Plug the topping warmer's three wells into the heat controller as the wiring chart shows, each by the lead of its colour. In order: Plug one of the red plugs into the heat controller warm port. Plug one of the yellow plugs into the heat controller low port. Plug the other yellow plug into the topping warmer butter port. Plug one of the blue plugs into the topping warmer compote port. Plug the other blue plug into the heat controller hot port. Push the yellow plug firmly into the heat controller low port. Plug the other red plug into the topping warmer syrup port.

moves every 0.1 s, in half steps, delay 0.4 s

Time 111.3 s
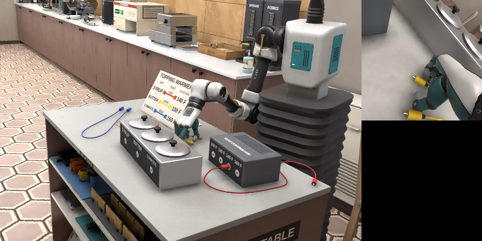C519 R515648617506600495436500423026t516516609i517570608m506544574r490540566l479539559e583633683

Rt501503500m500500501
Rm500500501l500500501
hold
Rt500501499i501497499m500500499r501500499l500500499
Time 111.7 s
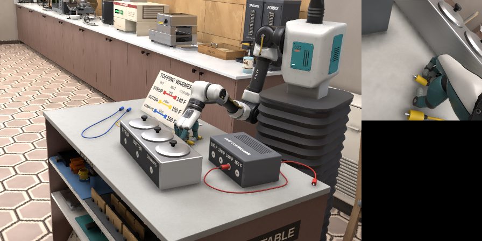C519 R515649617505600495436500423018t517522606i518567607m506544574r490540566l479539559e583634684

Rt500503499i501494499m500500497r501500497l500500497
Rl501500497
Rt500503500i500496499m500500497r500500497l501501497
Rt500503500i500497500m500500497r500500497l501501498
Rt500503500i500497500m500500497r500500497l500500498
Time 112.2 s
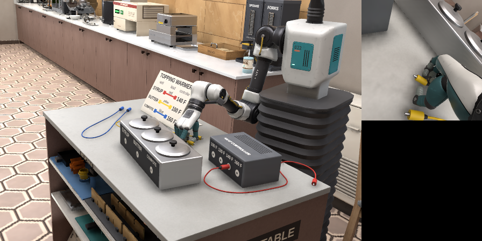C519 R515649617505600495437500423015t517525606i517566607m506544574r490540566l479539559e583634684

Rt500503500i500497500m500500497r500500497l500500498
Rt500503500i500497500m500500497r500500497l500500498
Rt500503500m500500497r500501498l500501498
Ri501497499
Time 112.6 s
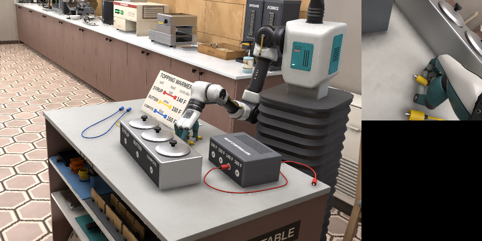C519 R515650617505600495436500423009t517528605i518560606m506544570r490540562l479540556e583634684

Rt501503499i501496499m500501498l500501499
R502496500r499501499
R502492500
R502488500r500501499
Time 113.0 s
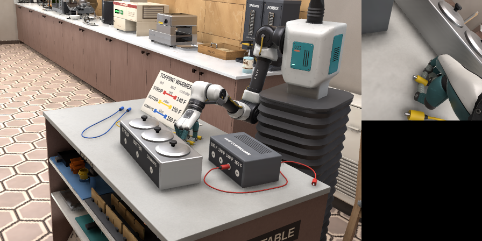C519 R515650617505600495436500423004t517532606i518558607m506544566r490540559l479540553e584634684

R502482500
R502476500
R502474500
R502476500
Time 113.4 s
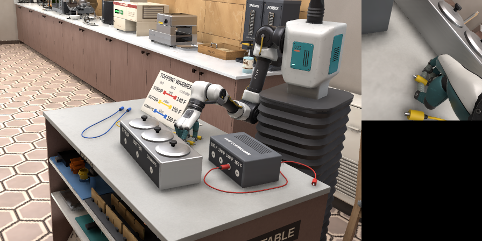C519 R515649617506600495436500423003t518533606i519558608m506545564r490541558l479541552e583634684

R502476500
R502476500
R502476500
R502478500
